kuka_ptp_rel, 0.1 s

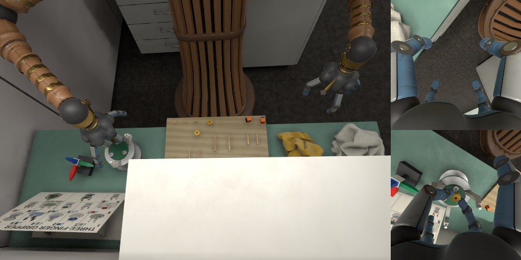R joints 74 81 -109 116 74 -77 -26, 550 -396 170, 0 0 -100, 32 95 0, 19, tips 0 -19 177, 116 0 177, 0 20 177, -116 0 177. L joints -59 -55 67 130 50 -97 104, 340 499 109, 0 0 -100, -1 -100 0, 150, tips 0 85 179, 85 0 179, 0 -84 179, -84 0 179. Torso joints 498. Base. Camera 861 50 1125, -33 -10 -94, -1 99 -10

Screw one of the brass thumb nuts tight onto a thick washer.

R: PTP_REL {A1 0.04, A2 -0.06, A3 -0.07, A4 -0.04, A5 -0.09, A6 0.05, A7 -0.04}
R: GRIP(4.2)
L: GRIP(150.2)
